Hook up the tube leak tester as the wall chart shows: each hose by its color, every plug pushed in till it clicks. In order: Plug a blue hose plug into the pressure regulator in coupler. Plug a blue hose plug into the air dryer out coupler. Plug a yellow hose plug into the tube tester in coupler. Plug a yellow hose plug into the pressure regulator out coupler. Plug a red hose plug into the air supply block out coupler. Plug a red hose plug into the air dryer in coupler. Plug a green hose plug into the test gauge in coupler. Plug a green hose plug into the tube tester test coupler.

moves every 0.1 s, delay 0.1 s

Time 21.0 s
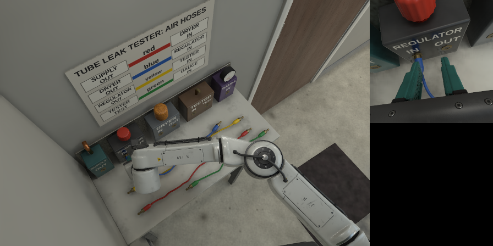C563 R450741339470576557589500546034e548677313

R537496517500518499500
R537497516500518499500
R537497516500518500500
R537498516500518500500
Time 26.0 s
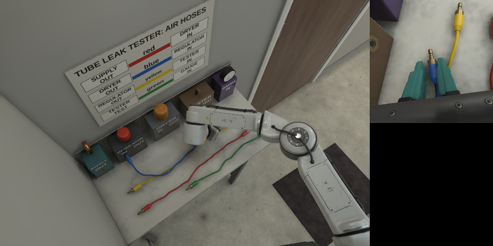C563 R527761379541576550578500437022e577685329

R499500499
R499500498500500500478
hold
hold
hold
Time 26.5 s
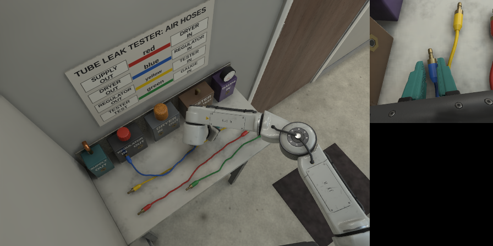C563 R526761379541576550578500437022e577685329

hold
hold
hold
hold
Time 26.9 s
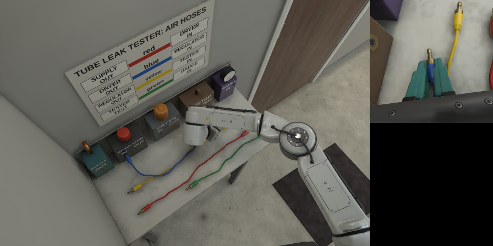C563 R526761379541576550578500437015e577685329

R498493499500498500500
R496487497500495500500
R492482495500490500500
R488482494500486500500
R486485493500485500500
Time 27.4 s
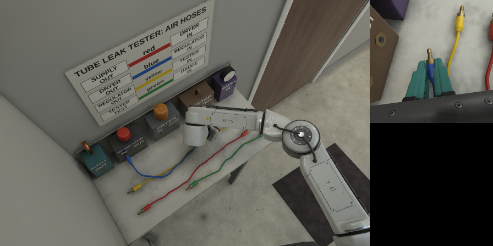C563 R524756377537576553582500443015e578682329

R485490492500484500500
R484493492500483500500
R483494492500483500500
R483496492500483500500
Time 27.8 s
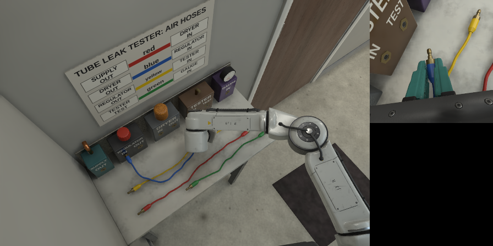C563 R518752374523576560593500465015e581677330

R483498492500483500500
R482498492500483500500
R482498492500483500500
R482499493500483500500
